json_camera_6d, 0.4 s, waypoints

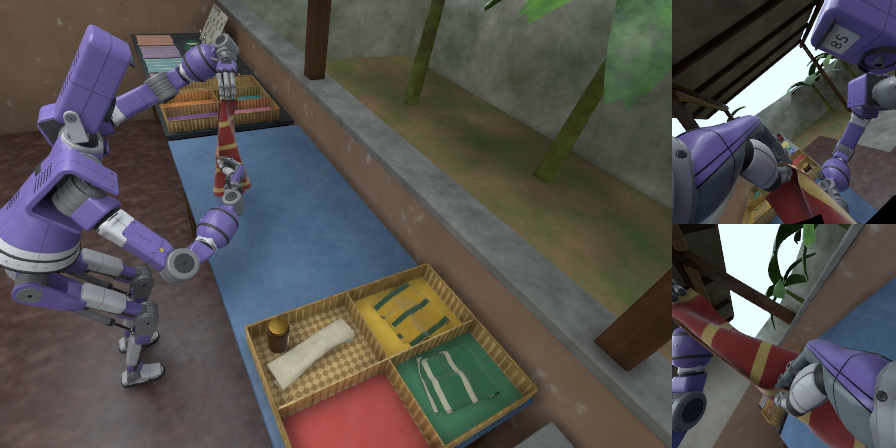R -431 -238 1393, -76 -56 33, 62 -47 63, 0, tips 15 40 124, 22 53 126, 5 53 124, -13 48 122. L -382 -434 1266, 3 99 15, -24 -14 96, 0, tips 15 -43 122, 21 -57 125, 4 -55 124, -13 -51 122. Base. Camera 1025, 11 -74 -66
{"right": {"position": [-0.431, -0.238, 1.393], "rotation": [0.200, -0.687, -0.699, 0.617, -0.466, 0.635], "gripper": 0.000, "thumb": [0.015, 0.040, 0.124], "index": [0.022, 0.053, 0.126], "middle": [0.005, 0.053, 0.124], "ring": [-0.013, 0.048, 0.122]}, "left": {"position": [-0.382, -0.434, 1.266], "rotation": [-0.971, 0.061, -0.229, -0.236, -0.137, 0.962], "gripper": 0.000, "thumb": [0.015, -0.043, 0.122], "index": [0.021, -0.057, 0.125], "middle": [0.004, -0.055, 0.124], "ring": [-0.013, -0.051, 0.122]}, "base": [0.000, 0.000, 0.000]}

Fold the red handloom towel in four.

{"right": {"position": [-0.431, -0.231, 1.377], "rotation": [0.083, -0.773, -0.628, 0.654, -0.434, 0.620], "gripper": 0.000, "thumb": [0.017, 0.054, 0.118], "index": [0.020, 0.042, 0.121], "middle": [0.004, 0.050, 0.123], "ring": [-0.013, 0.048, 0.122]}, "left": {"position": [-0.385, -0.436, 1.272], "rotation": [-0.945, 0.128, -0.302, -0.318, -0.130, 0.939], "gripper": 0.000, "thumb": [0.017, -0.054, 0.118], "index": [0.020, -0.047, 0.122], "middle": [0.004, -0.052, 0.123], "ring": [-0.013, -0.051, 0.122]}, "base": [0.000, 0.000, 0.000]}
